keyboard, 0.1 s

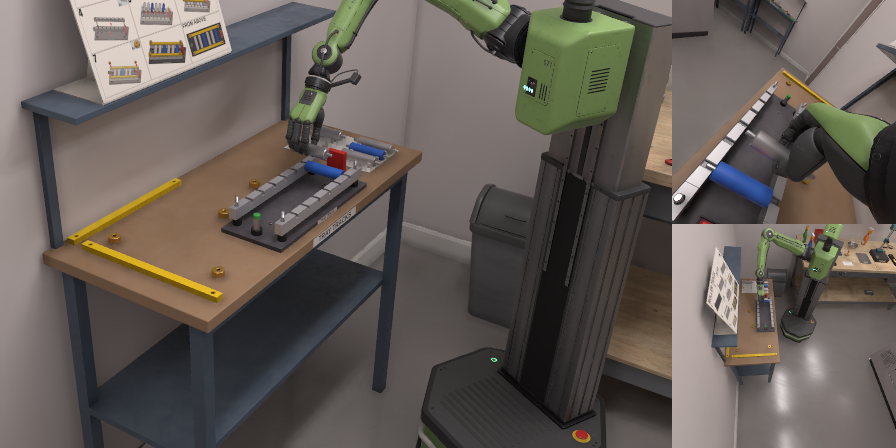R -23 841 1878, 2 100 -1, -50 0 -87, 22, tips 16 29 124, 21 65 125, 4 65 125, -12 64 122. Base. Camera 964, 2 49 87, 100 -5 0

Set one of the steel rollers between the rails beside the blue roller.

> d4 r1 s5 x15
